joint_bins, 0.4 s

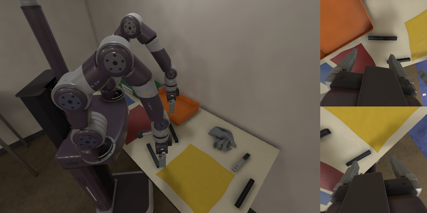R joints -6 2 42 119 0 17 6, 308 -160 146, 0 0 -100, 0 -100 0, 94. L joints -9 16 20 113 0 32 9, 389 138 193, 0 0 -100, 0 -100 0, 94. Torso joints 805. Base. Camera 285 -572 760, 5 78 -62, 100 -8 -3

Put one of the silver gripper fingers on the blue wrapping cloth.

127 127 128 129 128 128 129 255 128 127 128 129 128 127 127 255 128 160 77 128
